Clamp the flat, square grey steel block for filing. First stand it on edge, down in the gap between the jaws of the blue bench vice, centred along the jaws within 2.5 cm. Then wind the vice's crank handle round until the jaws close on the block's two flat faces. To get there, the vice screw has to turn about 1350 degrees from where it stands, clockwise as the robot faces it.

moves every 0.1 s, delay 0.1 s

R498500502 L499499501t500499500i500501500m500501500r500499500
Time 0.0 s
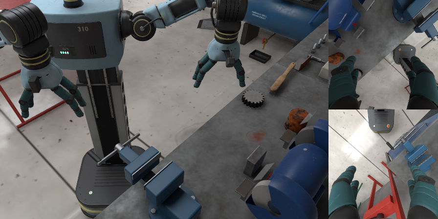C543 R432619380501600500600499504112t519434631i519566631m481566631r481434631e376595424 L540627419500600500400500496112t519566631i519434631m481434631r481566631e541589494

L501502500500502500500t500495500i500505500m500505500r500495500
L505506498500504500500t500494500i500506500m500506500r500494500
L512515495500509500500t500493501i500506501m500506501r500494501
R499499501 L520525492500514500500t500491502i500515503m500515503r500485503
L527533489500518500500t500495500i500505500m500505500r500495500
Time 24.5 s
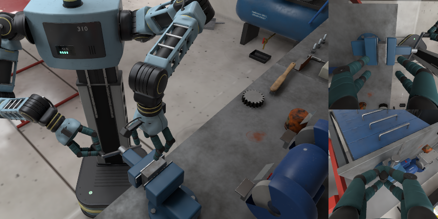C543 R444683394577561481557448564000t519497631i519506630m481509630r481492630e345676450 L491649376500600500427500568057t519537631i519464631m481464631r481536631e520585447

R498527501i501479487m502484494r503520490
Rm502485494r503520489
Ri501479487m502485494r503520489
Ri501479487m502485494r503519490
Ri501479487m502485494r503519490
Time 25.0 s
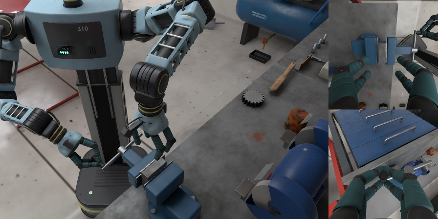C543 R444691394576561480558449564000t519496631i519506629m481508630r481492630e344677452 L492649376500600500427500568057t519537631i519464631m481464631r481536631e520585447

Rt498516490i501474483m502481492r503523488
R498506501t498522485i501468475m502473485r503530480
R499509502i501467474m502472484r503531479
R500511502t498522485m502472484r503532479
R500512503m502471484r503532479
R501511503m502472484r503532478
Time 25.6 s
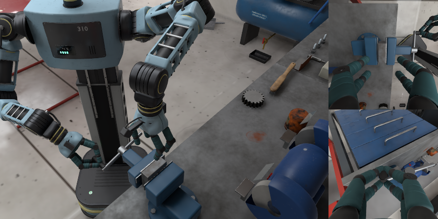C543 R444693394577561480558449564000t519497630i519506629m481508630r481492630e345678453 L492649376500600500427500568057t519537631i519464631m481464631r481536631e520585447

R501511504i501467474m502472484r503532478
R501511504t500522485i499470478m501470483r502532478
R502512505m501471483r502532478
R502512505m501471483r502532478
R502511505i500471479r502533478
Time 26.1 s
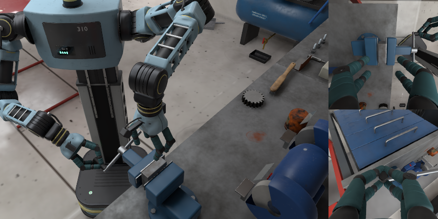C543 R445696395577561479558449564000t520497630i519505629m481508630r481492630e345679454 L491649376500600500427500568057t519537631i519464631m481464631r481536631e520585447

R503511506m501471483r502533478
R503512506t498522484m501471483r502533477
R504512507m501471483r502533477
R504512508t498523484m501471483r502533477
R505513508m501472484r502533478
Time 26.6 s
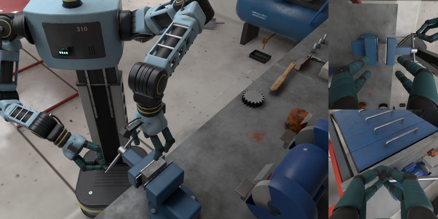C543 R446698396577561479558449563000t520497630i519505629m481508630r481491630e345679455 L491649376500600500427500568057t519537631i519464631m481464631r481536631e520585447

R505513509m501472484r502533478
R500497501500500500500t499522486m500468478r500533477
hold
hold
Rt498522485
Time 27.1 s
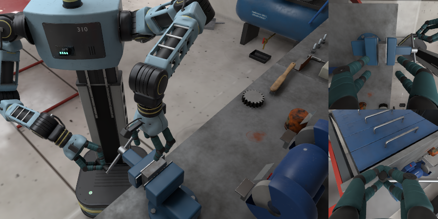C543 R446698396577560478558448563000t520496631i519505629m481508629r481491630e345680456 L492649376500600500427500568057t519537631i519464631m481464631r481536631e520585447

hold
hold
R499498502500500500500
hold
hold
R500498502
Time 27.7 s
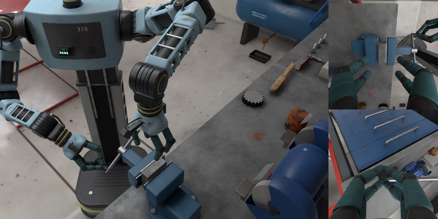C543 R446698396577559477558448563000t520496631i519505629m481508629r481491630e345680457 L492649376500600500427500568057t519537631i519464631m481464631r481536631e520585447

R500500501
Rt499515490i500478485m500476485r500525484
Rt499489500i500505499m500503499r500498498
Rt499465502i500534503m500531503r500469502
Rt499459501i500542502m500540502r500462501
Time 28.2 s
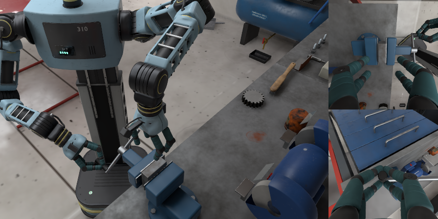C543 R446698396577559478558448563014t519483631i519513630m481513630r481485630e345680456 L492649376500600500427500568057t519537631i519464631m481464631r481536631e520585447

Ri500536500m500536500r500464500
Ri500518499m500518499r500482499
Rt500496499i500506499m500506499r500494499
Rt500498500i500503500m500503500r500498500
R497497502t500498500i500503500r500498500
R493494504500499501500i500502500m500502500
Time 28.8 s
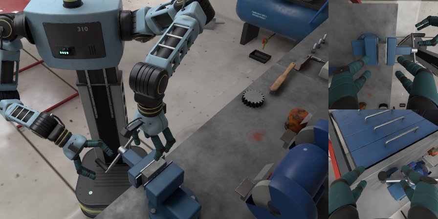C543 R446698396577560478558448563078t519453631i519547631m481547631r481453631e345680456 L492649376500600500427500568057t519537631i519464631m481464631r481536631e520585447

R484486506r500499500
R474478509
R467472511
R464470512
R468474510
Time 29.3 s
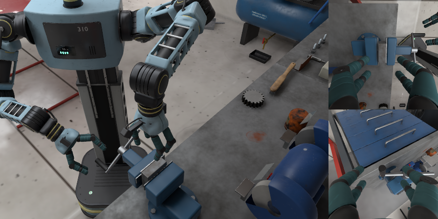C543 R437690399577561479558449564080t519452631i519548631m481548631r481452631e336677458 L492649376500600500427500568057t519537631i519464631m481464631r481536631e520585447

R475481508
R485489505
hold
hold
hold
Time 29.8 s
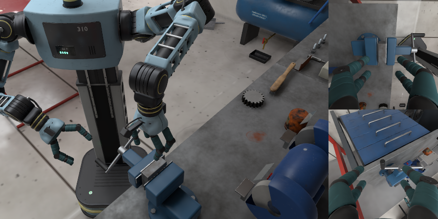C543 R429684401577561479558449564080t519452631i519548631m481548631r481452631e331675459 L492649376500600500427500568057t519537631i519464631m481464631r481536631e520585447

hold
hold
hold
hold
hold
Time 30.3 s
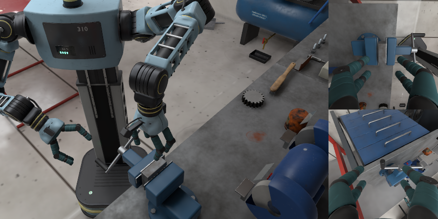C543 R429684401577561479558449564080t519452631i519548631m481548631r481452631e331675459 L492649376500600500427500568057t519537631i519464631m481464631r481536631e520585447

hold
hold
hold
hold
hold
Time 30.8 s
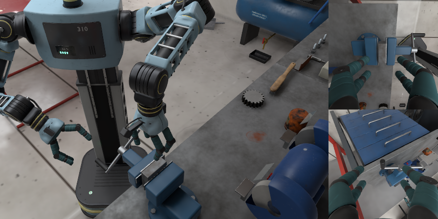C543 R429684401577561479558449564080t519452631i519548631m481548631r481452631e331675459 L492649376500600500427500568057t519537631i519464631m481464631r481536631e520585447

done
